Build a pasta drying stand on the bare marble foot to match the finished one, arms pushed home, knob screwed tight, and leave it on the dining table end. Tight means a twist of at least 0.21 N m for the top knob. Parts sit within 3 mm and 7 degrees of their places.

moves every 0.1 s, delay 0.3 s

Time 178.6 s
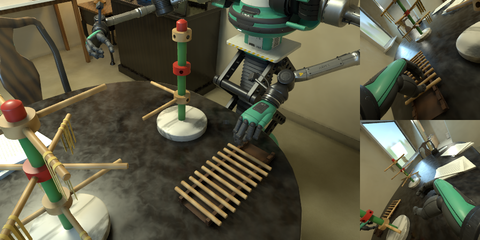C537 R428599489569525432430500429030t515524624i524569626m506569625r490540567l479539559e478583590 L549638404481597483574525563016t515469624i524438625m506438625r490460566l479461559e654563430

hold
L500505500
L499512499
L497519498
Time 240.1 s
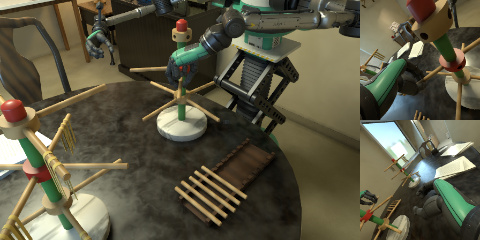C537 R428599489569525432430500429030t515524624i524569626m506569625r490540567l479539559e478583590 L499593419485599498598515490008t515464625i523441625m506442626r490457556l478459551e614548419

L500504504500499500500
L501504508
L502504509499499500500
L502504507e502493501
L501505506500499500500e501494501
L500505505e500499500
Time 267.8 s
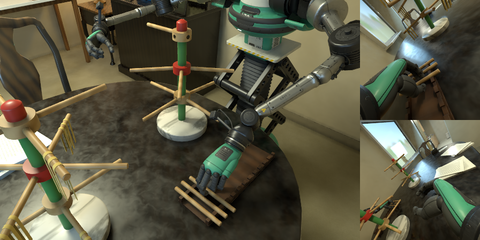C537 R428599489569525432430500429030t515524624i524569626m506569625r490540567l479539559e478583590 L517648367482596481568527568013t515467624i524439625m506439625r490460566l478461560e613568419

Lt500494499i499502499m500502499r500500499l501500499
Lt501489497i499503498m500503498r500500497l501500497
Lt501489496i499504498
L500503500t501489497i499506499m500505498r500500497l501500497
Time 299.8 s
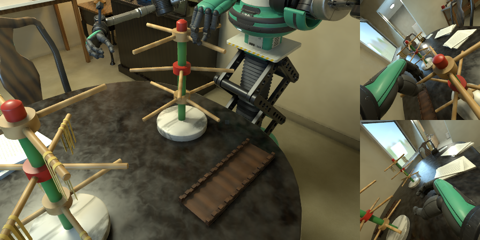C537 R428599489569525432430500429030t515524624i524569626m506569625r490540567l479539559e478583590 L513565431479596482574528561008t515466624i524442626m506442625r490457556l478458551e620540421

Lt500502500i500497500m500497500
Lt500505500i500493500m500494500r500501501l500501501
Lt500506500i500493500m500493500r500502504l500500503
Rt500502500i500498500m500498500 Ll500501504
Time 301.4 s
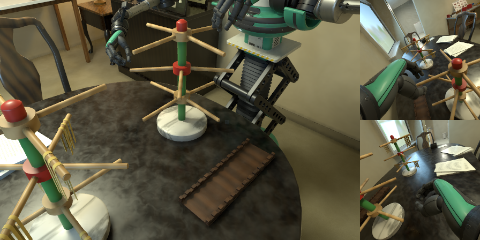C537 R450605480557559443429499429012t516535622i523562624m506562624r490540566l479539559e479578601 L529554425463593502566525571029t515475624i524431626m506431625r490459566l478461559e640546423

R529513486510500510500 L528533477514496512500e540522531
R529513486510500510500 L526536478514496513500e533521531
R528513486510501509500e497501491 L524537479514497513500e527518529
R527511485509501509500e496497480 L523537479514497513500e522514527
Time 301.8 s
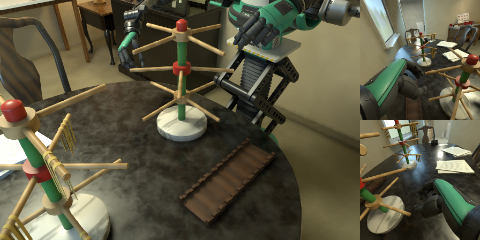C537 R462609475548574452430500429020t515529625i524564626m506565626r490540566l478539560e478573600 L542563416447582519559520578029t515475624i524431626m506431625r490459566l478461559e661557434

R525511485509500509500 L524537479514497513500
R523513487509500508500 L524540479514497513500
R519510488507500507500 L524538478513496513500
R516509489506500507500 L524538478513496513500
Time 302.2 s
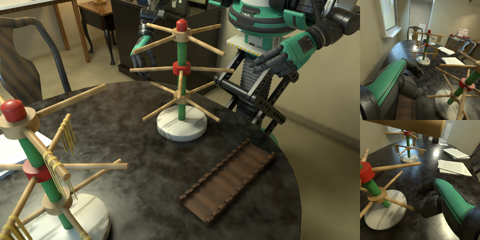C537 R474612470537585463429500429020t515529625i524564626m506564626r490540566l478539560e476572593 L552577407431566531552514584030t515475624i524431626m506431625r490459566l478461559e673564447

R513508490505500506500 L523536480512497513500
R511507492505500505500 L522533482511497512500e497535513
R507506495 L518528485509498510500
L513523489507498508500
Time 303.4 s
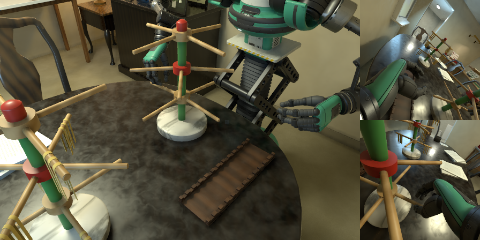C537 R484617463525594475429500429020t515529625i524564626m506564626r490540566l478539560e474573578 L569599392412527540542501591030t515475624i524431626m506431625r490459566l478461559e676586460

R502514498t500504500i500496500m500497500
R501511498t500506500i500494500m500494500
R500508498t500506500i500494500
Rt500505500i500493500m500494500
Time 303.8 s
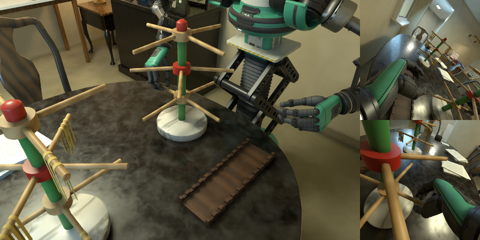C537 R485621462525594475429500429020t515529625i524564626m506564626r490540566l478539560e475575577 L569599392412527540542501591030t515475624i524431626m506431625r490459566l478461559e676586460

Rt500501500i500497500m500494500
Ri499499499m500494499
Rt501506498i499495498m500499498
Rt501512496i499494498m500498498r500500498l501500498
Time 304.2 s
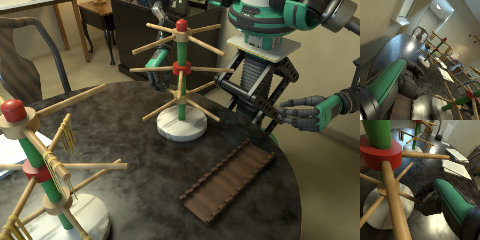C537 R485623461525594475429500429009t515534625i524558627m506558626r490540566l478539560e475576576 L569599392412527540542501591030t515475624i524431626m506431625r490459566l478461559e676586460

Rt501516495i499492498m500496498r500500497
R500504500501500501500t501514496m499495498r500500497l501500497
R500503500502500502500t501513496r500500497
R500502500503500503500i498491497m499494497r500500497l501500498
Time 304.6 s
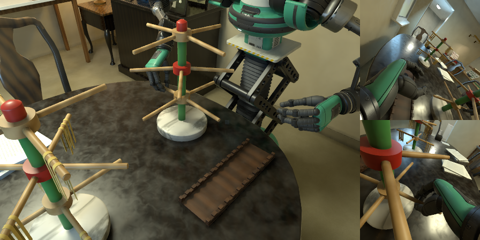C537 R485623461525594475429500429007t515535624i524557626m507557625r490540565l479539558e475576576 L569599392412527540542501591030t515475624i524431626m506431625r490459566l478461559e676586460

R500502500503499503500r500500497l500500498e499493494
R501502499503499503500
R502503498r500501497l500500498
R502505498
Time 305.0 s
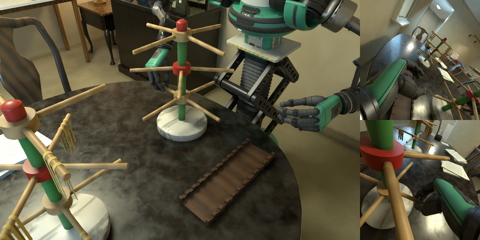C537 R485622461522595478429500429006t515536624i525557626m506557626r490540562l479539556e475575575 L569599392412527540542501591030t515475624i524431626m506431625r490459566l478461559e676586460

R501505499r500501497l501501498
hold
hold
Rr500501499l500501499
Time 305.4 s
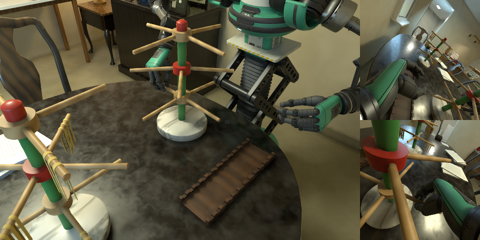C537 R485622461520596480430500429006t515535624i525557626m506557625r490541558l479539553e475574573 L569599392412527540542501591030t515475624i524431626m506431625r490459566l478461559e676585460

hold
R501504499
Rr499501499l500501499
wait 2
Rt501506499i499496499m500497499
R501504500t501500500i500499500m500499500r501500500l500499500
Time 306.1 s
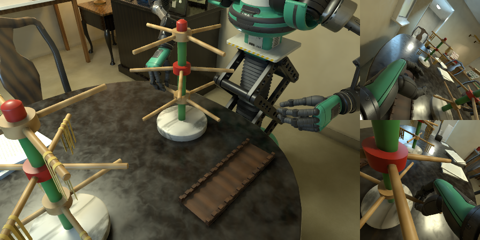C537 R485621461520596480430500429006t515536624i525557626m506557625r490542556l478542551e475574573 L569599392412527540542501591030t515475624i524431626m506431625r490459566l478461559e676585460

Rt500499500i500501500m500501500
Rt500499500i500502500m500502500
Rt500499500i500503500m500503500
Rt500498500i500503500m500503500
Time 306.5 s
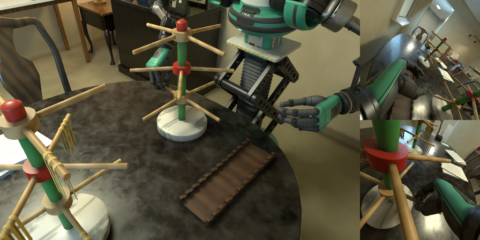C537 R486621461520596480430500429008t515534625i525558627m506557626r490542556l478542551e475574573 L569599392412527540542501591030t515475624i524431626m506431625r490459566l478461559e676585460

Rt500493499i499509499m500508499r500498503l500500503
Rm500508499r499498506l500499503
Ri499505499m500506500r499499505l501498506
R499505501i500501500r500500503l500500504
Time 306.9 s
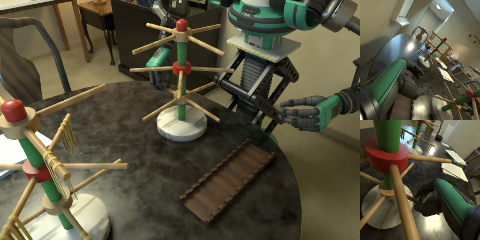C537 R486621461520596480430500429014t514532625i525561626m506560626r491542556l478541551e475574572 L569599392412527540542501591030t515475624i524431626m506431625r490459566l478461559e676585460

Rr500500502l500500503
Rr500500502l500500502
R500504500r500500502
Rr500500502l501500501
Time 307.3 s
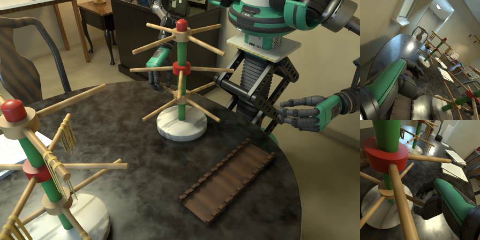C537 R485621461520596480430500429026t514526624i524568626m506567625r490541562l478540557e475574573 L569599392412527540542501591030t515475624i524431626m506431625r490459566l478461559e676585460

R499500501r500500502l501500501
R498492503r500500502
R496485505
R494482508
R491484517
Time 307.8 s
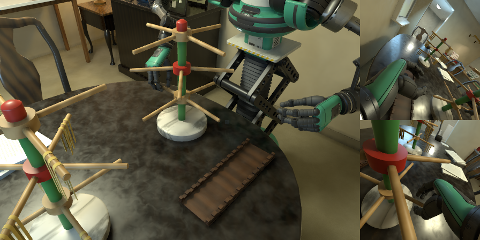C537 R485620461520596480430500429026t514526624i524568626m506567625r490540565l479540559e475573573 L569599392412527540542501591030t515475624i524431626m506431625r490459566l478461559e676585460

R486487529
R481491540e501488542
R476495547
R473498549
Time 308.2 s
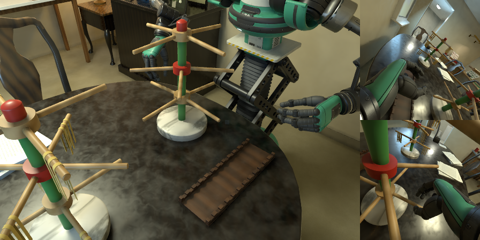C537 R482611466520596480430500429026t514526624i524568626m506567625r490540566l479540559e474570577 L569599392412527540542501591030t515475624i524431626m506431625r490459566l478461559e676585460

R471502549
R470504545
R471504541
R475503534
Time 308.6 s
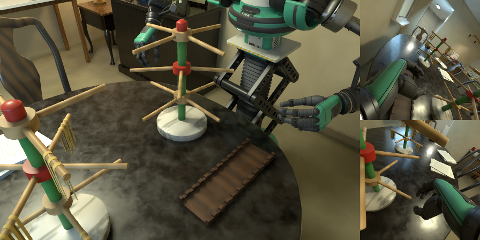C537 R471607486520596480430499429026t514526624i524567626m506567625r490540566l479540559e476566597 L569599392412527540542501591030t515475624i524431626m506431625r490459566l478461559e676586460

R482503525
R489504515
hold
hold
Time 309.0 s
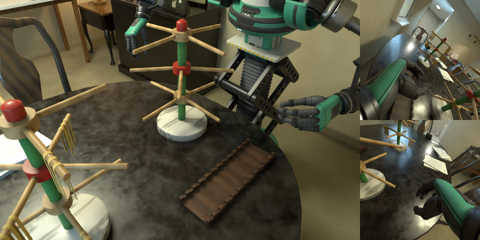C537 R461607501520596480430499429026t514526624i524567626m506567625r490540566l479540559e482563613 L569599392412527540542501591030t515475624i524431626m506431625r490459566l478461559e676586460

hold
R500504500
hold
hold
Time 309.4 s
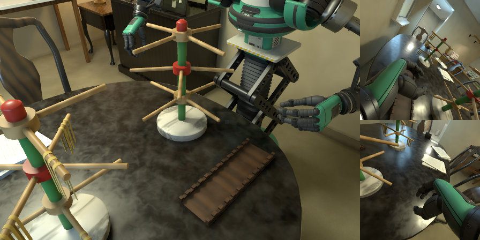C537 R458607504520596480430500429026t514526624i524567626m506567625r490540566l479540559e484562616 L569599392412527540542501591030t515475624i524431626m506431625r490459566l478461559e676586460

hold
hold
hold
hold
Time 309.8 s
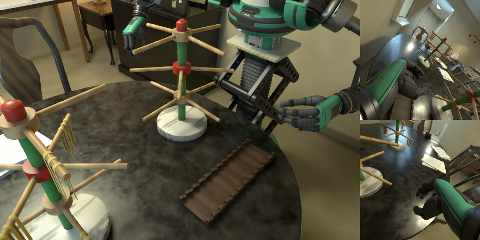C537 R458607504520596480430500429026t514526624i524567626m506567625r490540566l479540559e484562616 L569599392412527540542501591030t515475624i524431626m506431625r490459566l478461559e676585460

hold
hold
hold
hold
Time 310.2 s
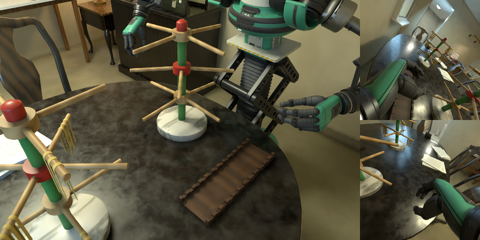C537 R458607504520596480430500429026t514526624i524567626m506567625r490540566l479540559e484562616 L569599392412527540542501591030t515475624i524431626m506431625r490459566l478461559e676585460

done
